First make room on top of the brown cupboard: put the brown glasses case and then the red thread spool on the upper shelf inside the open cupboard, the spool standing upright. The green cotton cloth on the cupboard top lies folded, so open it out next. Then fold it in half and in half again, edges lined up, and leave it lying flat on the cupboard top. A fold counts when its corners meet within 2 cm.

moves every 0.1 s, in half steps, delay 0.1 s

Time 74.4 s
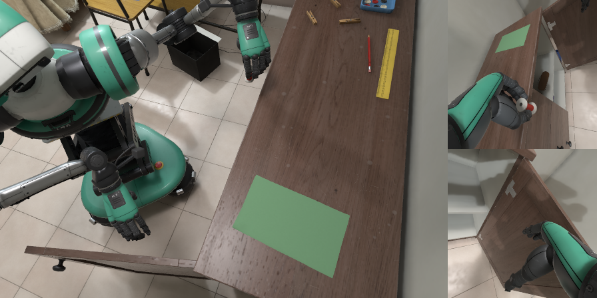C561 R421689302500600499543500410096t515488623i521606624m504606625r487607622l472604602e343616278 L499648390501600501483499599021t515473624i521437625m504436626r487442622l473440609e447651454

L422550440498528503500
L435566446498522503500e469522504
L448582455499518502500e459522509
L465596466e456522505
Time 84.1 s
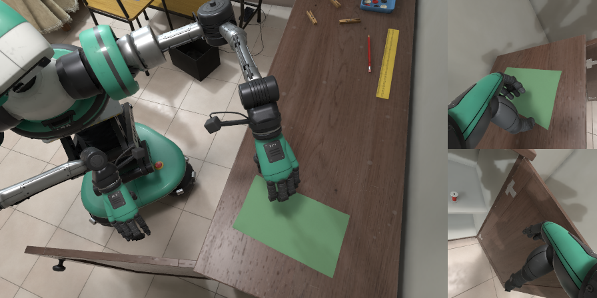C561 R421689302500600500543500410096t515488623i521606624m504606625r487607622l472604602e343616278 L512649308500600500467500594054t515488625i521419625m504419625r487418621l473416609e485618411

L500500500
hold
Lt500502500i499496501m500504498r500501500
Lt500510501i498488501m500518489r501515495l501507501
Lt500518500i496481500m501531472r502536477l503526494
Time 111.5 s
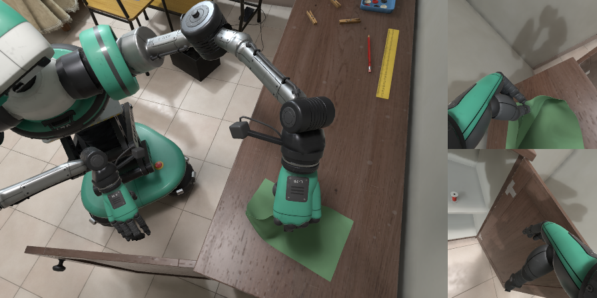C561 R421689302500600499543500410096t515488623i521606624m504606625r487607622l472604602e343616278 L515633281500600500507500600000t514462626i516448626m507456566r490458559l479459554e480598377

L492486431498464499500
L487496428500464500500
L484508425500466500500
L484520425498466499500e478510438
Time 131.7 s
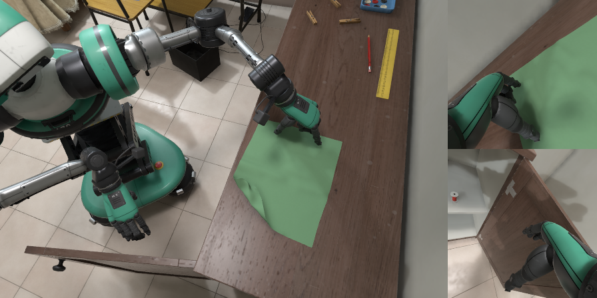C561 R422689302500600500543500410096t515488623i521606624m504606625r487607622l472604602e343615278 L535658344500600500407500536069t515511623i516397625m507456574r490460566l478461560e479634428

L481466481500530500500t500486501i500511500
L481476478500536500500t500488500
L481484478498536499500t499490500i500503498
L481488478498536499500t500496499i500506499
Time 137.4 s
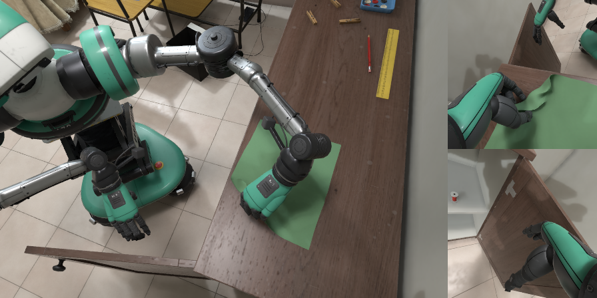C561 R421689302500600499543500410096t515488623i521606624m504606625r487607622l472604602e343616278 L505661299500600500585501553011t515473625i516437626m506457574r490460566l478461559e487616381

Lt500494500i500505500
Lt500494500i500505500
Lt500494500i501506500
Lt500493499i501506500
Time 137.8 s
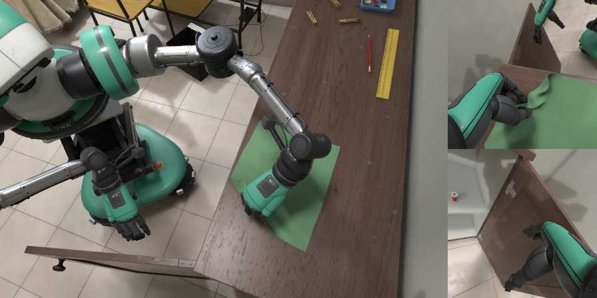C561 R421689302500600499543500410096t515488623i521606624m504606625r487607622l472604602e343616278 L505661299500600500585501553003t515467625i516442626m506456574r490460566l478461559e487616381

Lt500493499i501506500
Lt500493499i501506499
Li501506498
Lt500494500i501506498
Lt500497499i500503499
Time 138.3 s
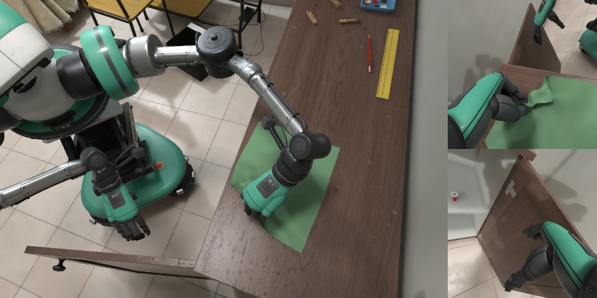C561 R421689302500600499543500410096t515488623i521606624m504606625r487607622l472604602e343616278 L505661299499600500585501553000t515462625i517447626m506456574r490460566l478461559e487616381

Lt500492497i501508497m500500498r500500498l501500499
Li501509497m500500497r500500497l501500497
Lm500500497
Lm500500497r500500497l500500497
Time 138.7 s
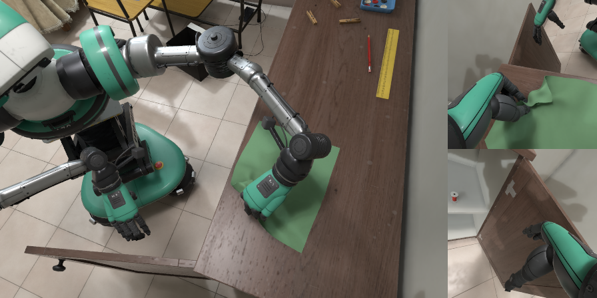C561 R421689302500600500543500410096t515488623i521606624m504606625r487607622l472604602e343616278 L505661299499600500585501553000t515462625i517447626m506456572r490460564l479461558e487616381

Lm500500497r500500497
Lm500500497l500499498
Lm500500497r500499498
L500498500500498500500l500499499
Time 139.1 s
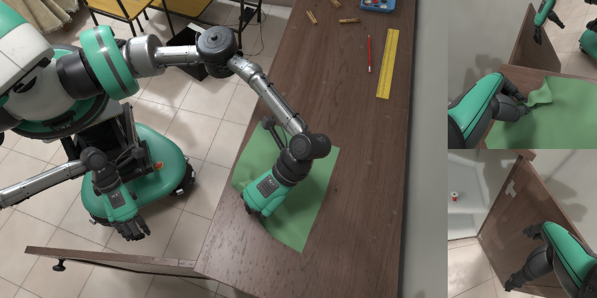C561 R421689302500600499543500410096t515488623i521606624m504606625r487607622l472604602e343616278 L505661299499600500585501553000t515462625i516448626m506456568r490460561l479461555e487616381

L495482497500494500500l500499499
L490462494500490500500r500499499
L482452491500484500500
L472454484500478500500
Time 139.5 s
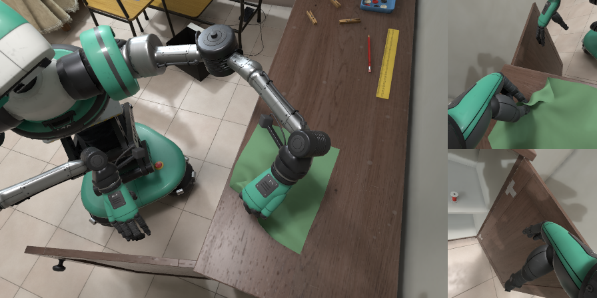C561 R422689302500600500543500410096t515488623i521606624m504606625r487607622l472604602e343616278 L504657298499600500582501557000t515462625i516448626m506456567r490459560l478459554e487615381

L462472478500474500500
L453492473500472500500
L455514474500476500500
L462526478498482499500
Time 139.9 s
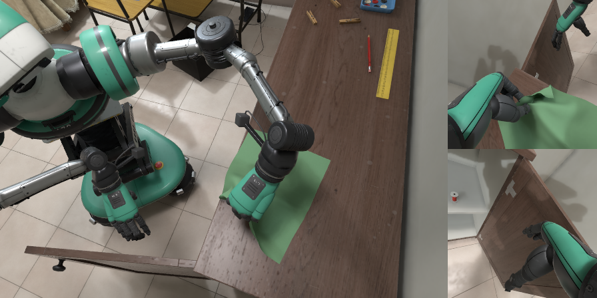C561 R421689302500600500543500410096t515488623i521606624m504606625r487607622l472604602e343616278 L496651294500600500570500571000t515462625i516448626m506456567r490458559l478459554e487613386

L476536485500490500500
L488534492
L494520498
L499506502497500501500
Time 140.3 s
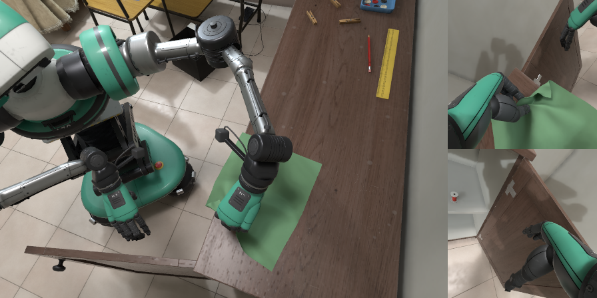C561 R421689302500600500543500410096t515488623i521606624m504606625r487607622l472604602e343616278 L491658290500600501564499577000t515462625i516448626m506456567r490458559l478459554e487614387

hold
hold
hold
hold
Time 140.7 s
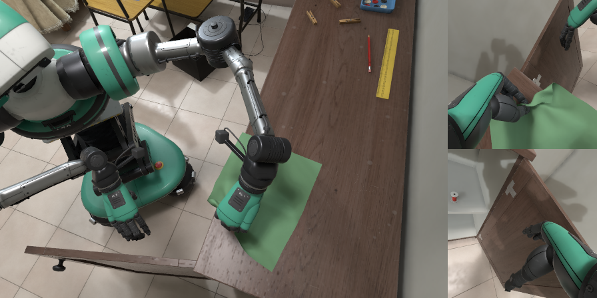C561 R421689302500600499543500410096t515488623i521606624m504606625r487607622l472604602e343616278 L491659291500600500564500577000t515462625i516448626m506456567r490458559l478459554e487615388

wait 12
L498506499501500498500
L498512499
hold
L500502500
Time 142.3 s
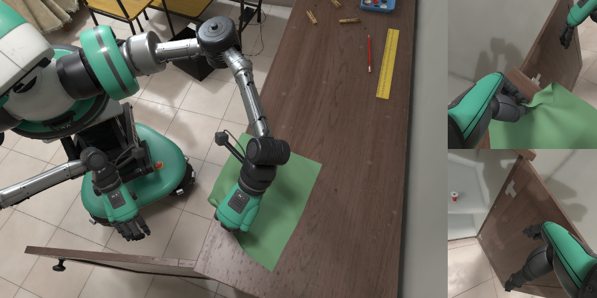C561 R421689302500600500543500410096t515488623i521606624m504606625r487607622l472604602e343616278 L490661290501600500564499577000t515462625i516448626m506456567r490458559l478459554e487615387

Lt501495499i501504499m500500501r500500501l501501501
Lt501501500i500497500m500500505r500500502l500500503
Lt500505500i499492500m500500506r500503504l500501505
Lt500506499i499491499m500500506r500503504l500501504
Li499494500m500500502r500501503
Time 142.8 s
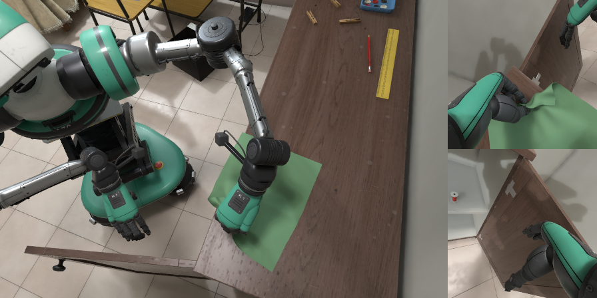C561 R421689302500600500543500410096t515488623i521606624m504606625r487607622l472604602e343616278 L490661290501600500564500577001t515465625i516441625m506456573r490461563l478461558e487615387

Lt500502500m500500502l500500501
Lr500499501
Lr500499501
Lr500499501
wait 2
L498492503500504500500
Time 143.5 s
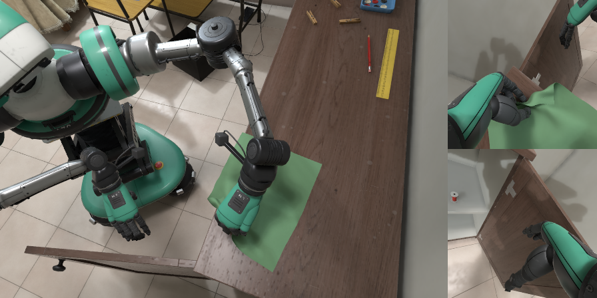C561 R421689302500600500543500410096t515488623i521606624m504606625r487607622l472604602e343616278 L490661290501600500564500577005t515467625i516439626m506456575r491460566l478461559e487615387

L497486508500508500500
L498484511500512500500
L498486511500512500500
L497490505500508500500
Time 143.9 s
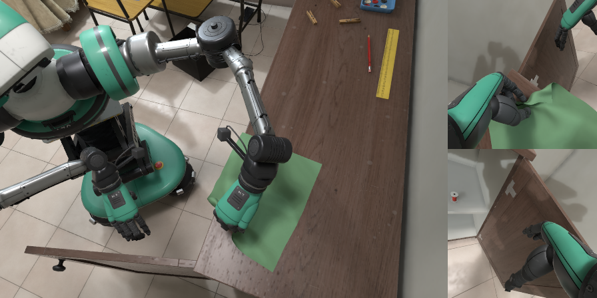C561 R421689302500600499543500410096t515488623i521606624m504606625r487607622l472604602e343616278 L490658292501600500569500573005t515467625i516439626m506456575r491460566l478461559e487614387

hold
hold
hold
Lt500494500i500506500
hold
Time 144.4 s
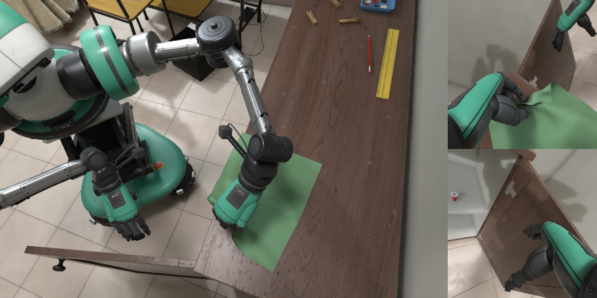C561 R421689302500600500543500410096t515488623i521606624m504606625r487607622l472604602e343616278 L490657292500600500570500571004t515467625i516439626m506456575r491460566l478461559e487614387

Lt500494500i501507500
Lt500495500i501507500
Lt500495500i501507499
Lt500494500i501507498
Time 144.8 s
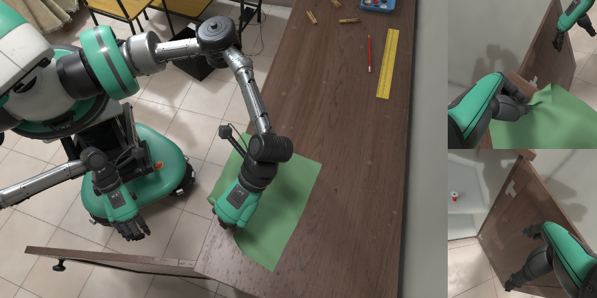C561 R421689302500600500543500410096t515488623i521606624m504606625r487607622l472604602e343616278 L490657292500600500570500571000t515460625i516447626m506456575r491460566l478461559e487614387

Lt500493499
Lt500496499i501504499
Lt501491497i502509497m500500498r500500499l501500499
Lm500500497r500500497l501500497
Li501509497m500500497
L500490500m500500497r499500497
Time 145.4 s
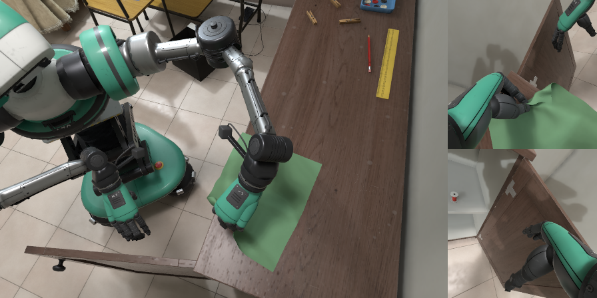C561 R421689302500600500543500410096t515488623i521606624m504606625r487607622l472604602e343616278 L490657292500600500570500571000t515459625i517447626m506456572r491460564l479461557e487614387

L499474497m500500497r499500497l500500498e500498496
L495456492t501492497m500500497e499492487
L494442484m500500497r500499498l500499498e495482475
L491442480m500500497
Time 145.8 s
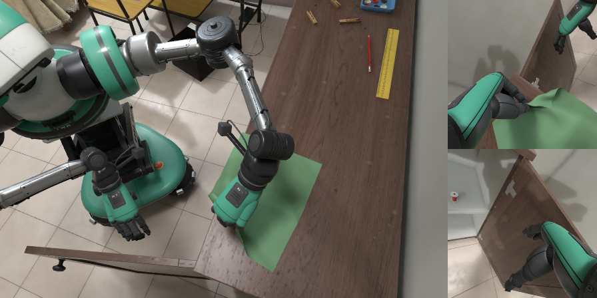C561 R422688302500600499543500410096t515488623i521606624m504606625r487607622l472604602e343615278 L489651291500600500570500571000t515460625i516448626m506456569r490460560l479460555e486612384

L493456481r500499499
L496472488r500499499
L498488496
L500496500
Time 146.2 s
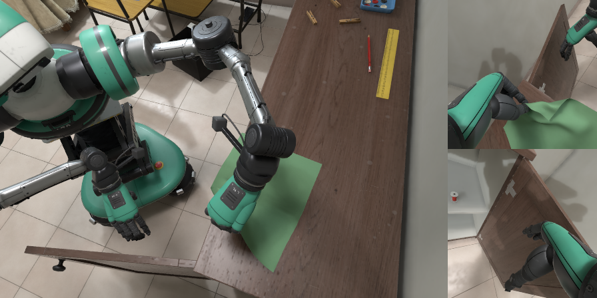C561 R421689302500600500543500410096t515488623i521606624m504606625r487607622l472604602e343616278 L488642288500600500570499571000t515460625i517448626m506456566r490459559l478459554e485609381

hold
hold
hold
hold
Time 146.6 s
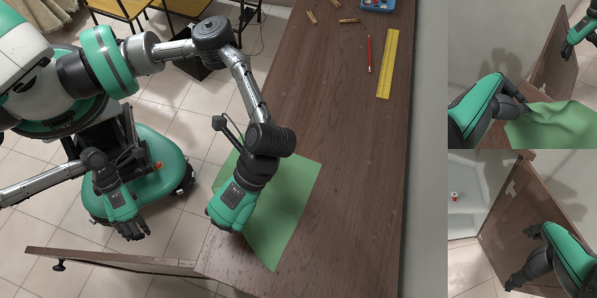C561 R421689302500600500543500410096t515488623i521606624m504606625r487607622l472604602e343616278 L488642288501600500570500571000t515460625i517448626m506456566r490458559l478459554e485609381

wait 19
L495502497500494500500
L492508495500486500500
L487514491499478502500
L483518486499470502500
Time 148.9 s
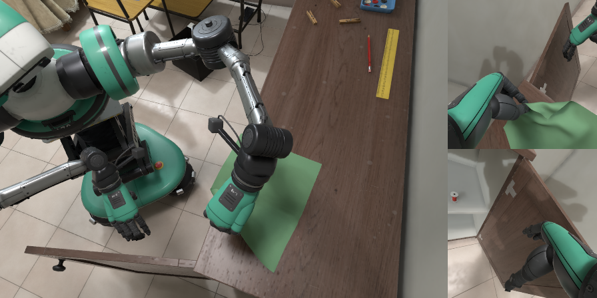C561 R421689302500600500543500410096t515488623i521606624m504606625r487607622l472604602e343616278 L487644287500600500565499576000t514460625i517448626m506456566r490458559l478459554e486610383

L481520485499466502500
L481522485500466500500
L483524486500466500500
L484526488500464500500
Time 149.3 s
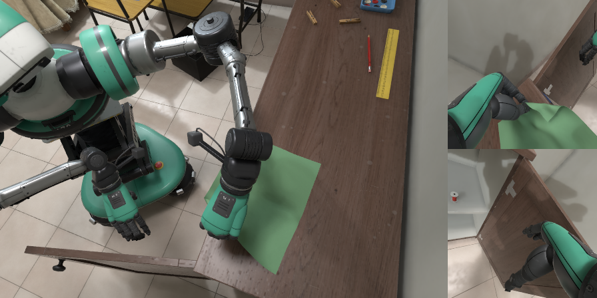C561 R421689302500600500543500410096t515488623i521606624m504606625r487607622l472604602e343616278 L484648284500600500547500588000t515460625i517448626m506456566r490458559l478459554e486610386

L486528489498464499500
L485526490497466501500
L487526491499468502500
L489524491500470500500
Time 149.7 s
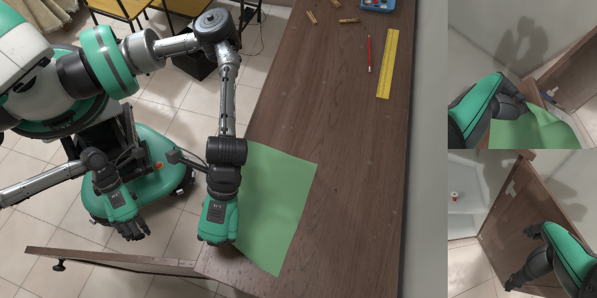C561 R421689302500600500543500410096t515488623i521606624m504606625r487607622l472604602e343616278 L480654281500600500522500598000t515460625i517448626m506456566r490458559l478459554e486610388

L491518492500476500500
L493512496500484500500
hold
hold
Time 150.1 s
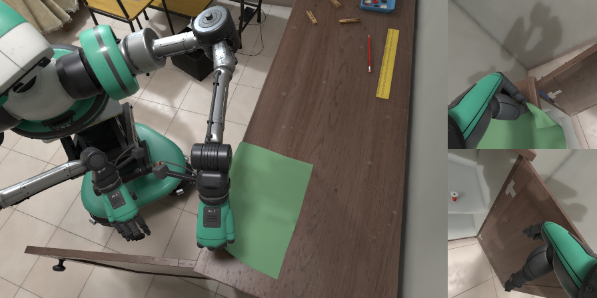C561 R421689302500600500543500410096t515488623i521606624m504606625r487607622l472604602e343616278 L479658279500600500504500600000t515460625i517448626m506456566r490458559l478459554e486608388

hold
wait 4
Lt501496498i501503499m500500502r500500502l500500501
Lt500504499i499495500m500500506r500500503l501502503
Lt500508500i499490500m500500506r500500504l500501503
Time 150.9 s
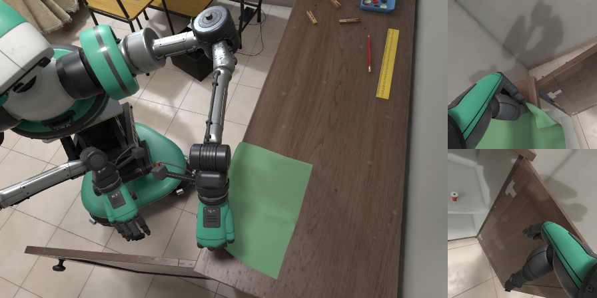C561 R421689302500600500543500410096t515488623i521606624m504606625r487607622l472604602e343616278 L479659279500600500504500600000t515461625i517448626m506456567r490458560l478460555e486608388

Lt500508500i499489500m500500506r500500503
Li499493500m500500502l500500502
Lm500500501r500500502
Ll500500502
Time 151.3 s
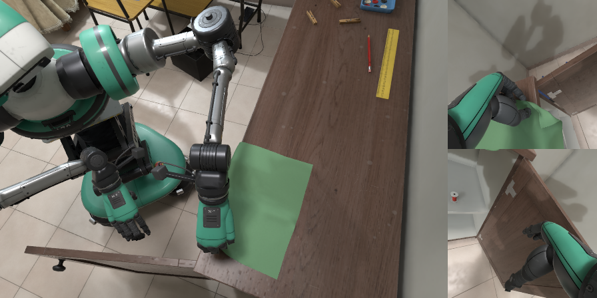C561 R421689302500600500543500410096t515488623i521606624m504606625r487607622l472604602e343616278 L479659279500600500504500600006t515469625i515438626m506456574r490459564l478461558e486608388

Lr500501501
Lr500501501l501500501
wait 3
L489506510500498500500t500503500i500497500
L478510516t500506500i500494500
L468508513e502506508
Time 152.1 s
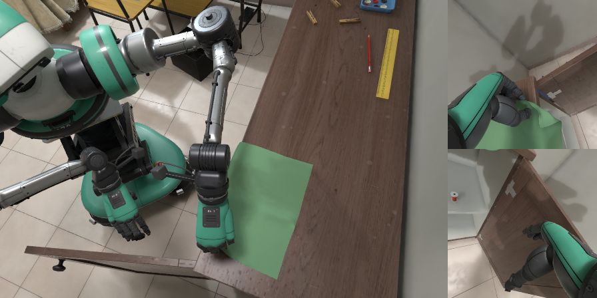C561 R421689302500600500543500410096t515488623i521606624m504606625r487607622l472604602e343616278 L477660281500600500503500600009t515470625i515436625m506456574r490459566l479461560e486609390

L465504503e501504498
L462508497
L461512494
L464514493
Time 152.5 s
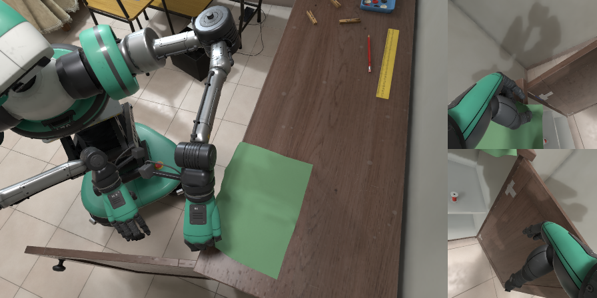C561 R421688302500600499543500410096t515488623i521606624m504606625r487607622l472604602e343615278 L470661281500600500503500600015t515475625i515432626m506456574r490459566l479461560e486609389

L466518494
L472522496
L479524499
L488514500
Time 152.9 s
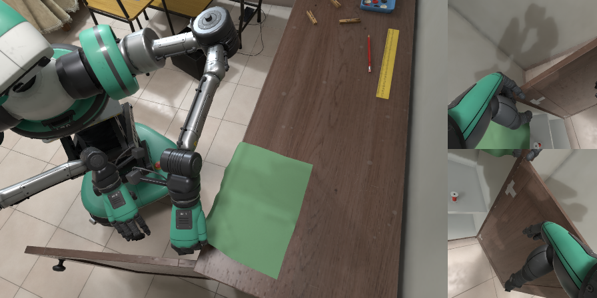C561 R421689302500600500543500410096t515488623i521606624m504606625r487607622l472604602e343616278 L463665280500600500503500600015t515475625i515432626m506456574r490459566l479461560e485608386

L494504501
hold
hold
hold
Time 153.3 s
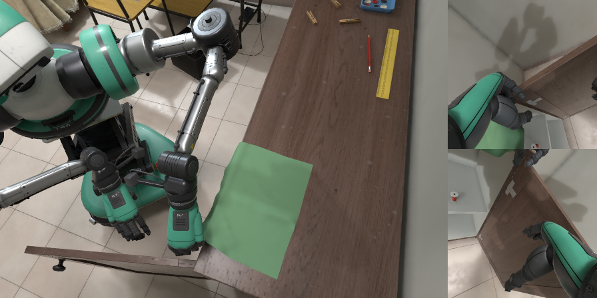C561 R421689302500600500543500410096t515488623i521606624m504606625r487607622l472604602e343616278 L462667280500600500503500600015t515475625i515432626m506456574r490459566l479461560e485608386

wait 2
L499496502
L496480502
L494462506t500502500i500498500
L502440516500492500500t500507500i500493500
L516428527500484500500t500513500i499487500
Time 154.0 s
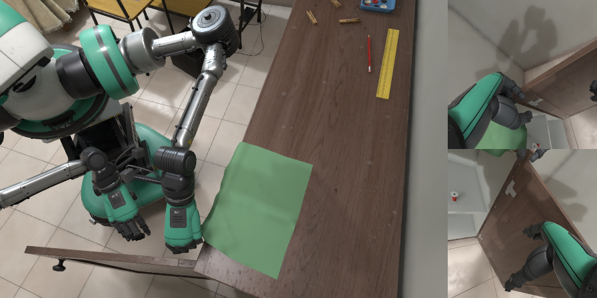C561 R421689302500600500543500410096t515488623i521606624m504606625r487607622l472604602e343616278 L461662281500600500502500600017t515476625i515431626m506456574r490459566l479461560e485607387

L537430538500476500500t500516500i499484500
L554444549500468500500t500518500i500483500
L561458553502466501500t500518500i500483500
L560470551502466501500t500517499i500487500e502522542
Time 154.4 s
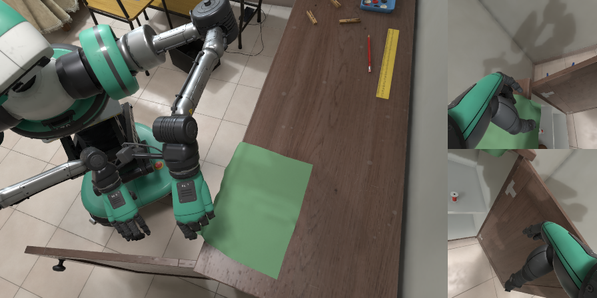C561 R421689302500600500543500410096t515488623i521606624m504606625r487607622l472604602e343616278 L470648290500600499482501598047t515495625i515411626m506456574r490459566l479461560e485606396

L556484550503464499500i500490499e502528537
L553496551501464498500
L551506550501464498500
L550510549503464499500
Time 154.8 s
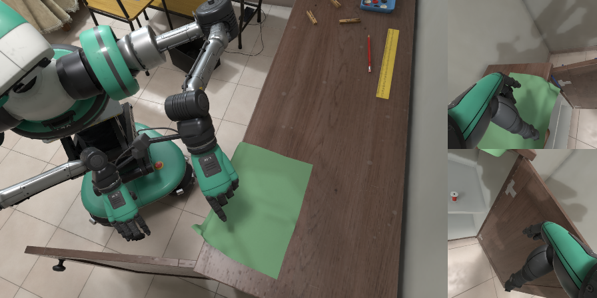C561 R421689302500600500543500410096t515488623i521606624m504606625r487607622l472604602e343616278 L482645301500600499456501590067t515509624i515398625m506456574r490459566l479461560e486613405

L550512549503464499500
L549514550500466500500
L549514550500466500500
L549514550501464498500
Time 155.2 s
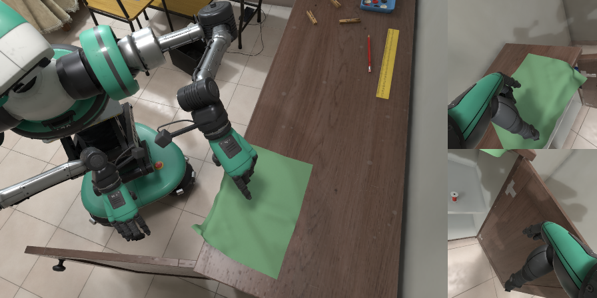C561 R421689302500600500543500410096t515488623i521606624m504606625r487607622l472604602e343616278 L493648311500600499434501575067t515509624i515398625m506456574r490459566l479461560e485620413

L550514549503464499500
L550514549503464499500
L548514547501466498500
L544512543501470498500
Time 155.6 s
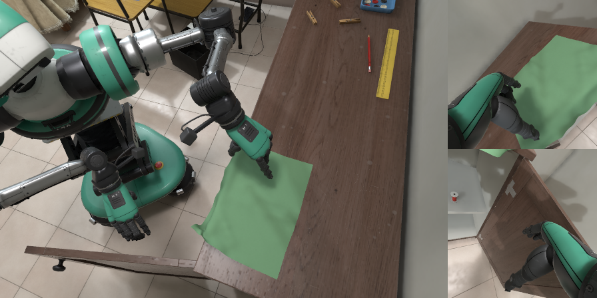C561 R421689302500600500543500410096t515488623i521606624m504606625r487607622l472604602e343616278 L505651323500600499415501553067t515509624i515398625m506456574r490459566l479461560e483629419

L532508532500476500500
L521506523502484501500
L510502511
L502500504501498498500
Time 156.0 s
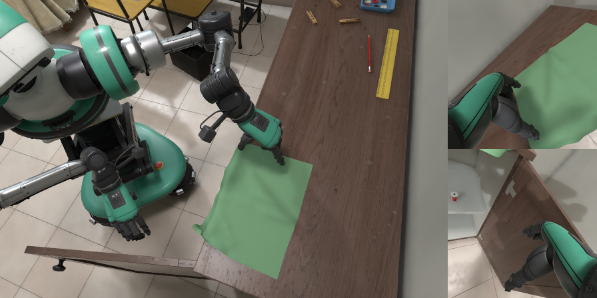C561 R421689302500600500543500410096t515488623i521606624m504606625r487607622l472604602e343616278 L510652328500600499409500542067t515509624i515398625m506456574r490459566l479461560e483631420

hold
hold
L515508495
L531520492
